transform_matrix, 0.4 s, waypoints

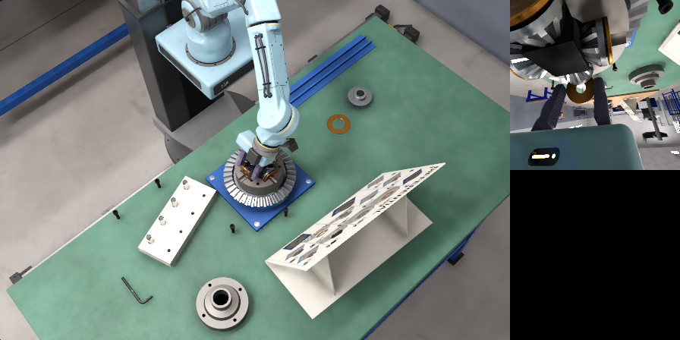R 583 -262 123, 0 -45 -89, 100 0 0, 45. Base. Camera 1176 -712 1453, -39 30 -87, 66 75 -4
matrix: 0.001 1.000 -0.001 0.583 0.892 -0.002 -0.452 -0.262 -0.452 -0.001 -0.892 0.123; gripper: 0.045
base: 0.000 0.000 0.000

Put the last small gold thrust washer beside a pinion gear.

matrix: 0.001 1.000 -0.002 0.583 0.893 -0.002 -0.450 -0.261 -0.450 -0.001 -0.893 0.119; gripper: 0.038
